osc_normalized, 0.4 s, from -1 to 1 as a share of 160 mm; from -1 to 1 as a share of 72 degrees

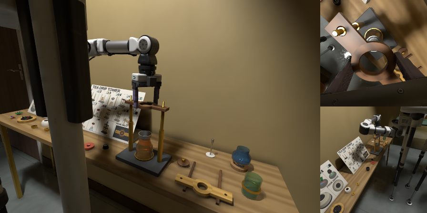R 486 -150 269, 0 0 -100, 79 -61 0, 83. Base. Camera -72 -369 432, 92 26 -28, 29 -96 6

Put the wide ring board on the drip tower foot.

[0.000, 0.000, -0.060, 0.000, 0.000, 0.000, -0.27, 0.000, 0.000, 0.000]
